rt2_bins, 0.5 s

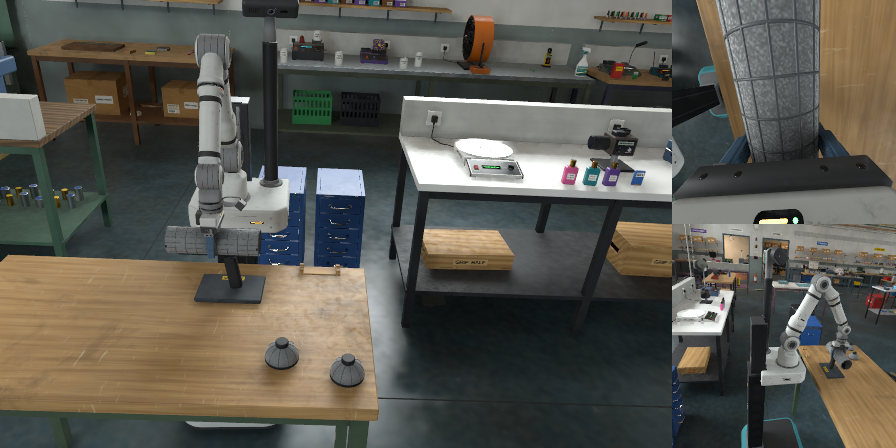R 440 12 158, 0 0 -100, 100 -5 0, 79. Base. Camera 1782 263 948, -88 7 -47, 5 100 5

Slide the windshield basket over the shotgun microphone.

0 127 132 127 128 128 128 87 128 128 128
